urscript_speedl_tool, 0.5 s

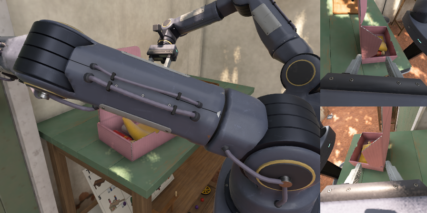R -17 245 851, -29 62 -73, -89 10 44, 60. L -227 245 616, 69 62 38, 55 -10 -83, 60. Base. Camera 427, 0 41 91, 100 0 0

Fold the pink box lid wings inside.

speedl(in_tool([0.015, 0.024, 0.012, -0.07, 0.01, 0.06]), a=5) # right
rq_move(135) # right
speedl(in_tool([0.034, -0.034, 0.034, -0.07, -0.01, 0.05]), a=5) # left
rq_move(141) # left
set_base([0.000, 0.000, 0.000])
